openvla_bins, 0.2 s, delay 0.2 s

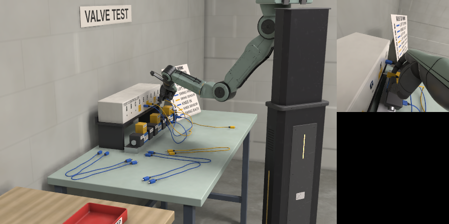R -41 -63 2640, -37 83 43, 43 -26 87, 2, tips 20 40 128, 24 68 131, 8 54 75, -13 52 67. Base. Camera 748, -1 -97 -24

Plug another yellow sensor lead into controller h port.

123 128 130 128 128 128 0 128 128 128 128 128 128 128 128 128 128 128 128 128 128 128
